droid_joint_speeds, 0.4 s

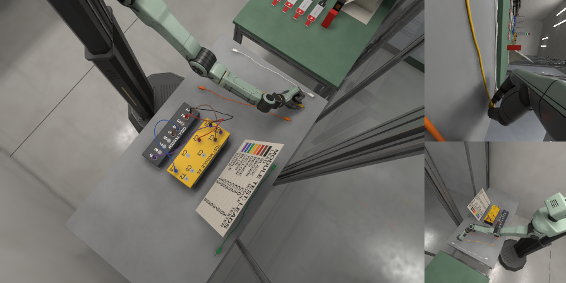R joints 36 42 41 61 -53 -140, 807 -342 26, 71 -36 -61, 48 87 4, 1, tips 19 40 148, 22 67 150, 8 53 77, -13 50 69. Torso joints 665. Base. Camera 298 -775 1289, 3 22 -98, 99 -11 0

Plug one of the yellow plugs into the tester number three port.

[0.00, -0.02, 0.07, -0.04, -0.03, 0.06, 1.00, 0.000, 0.000, 0.000, 0.000, 0.000, 0.000, 0.000, 0.003, -0.002, 0.000, 0.002, -0.004, 0.093, 0.000, 0.000, 0.000]
